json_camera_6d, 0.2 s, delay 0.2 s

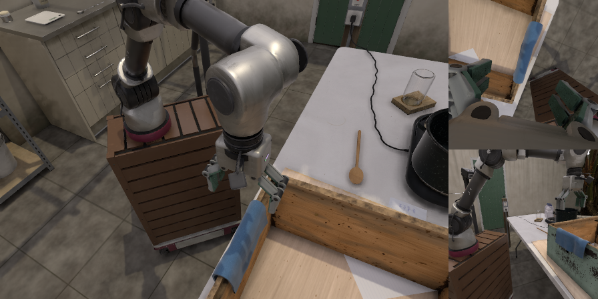R 41 84 563, 7 70 71, -89 -27 36, 112. Camera 1591, -7 -70 -71
{"arm": {"position": [0.041, 0.084, 0.563], "rotation": [-0.445, 0.659, -0.606, -0.893, -0.272, 0.360], "gripper": 0.112}}

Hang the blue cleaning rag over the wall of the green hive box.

{"arm": {"position": [0.038, 0.075, 0.562], "rotation": [-0.445, 0.661, -0.604, -0.893, -0.276, 0.356], "gripper": 0.112}}
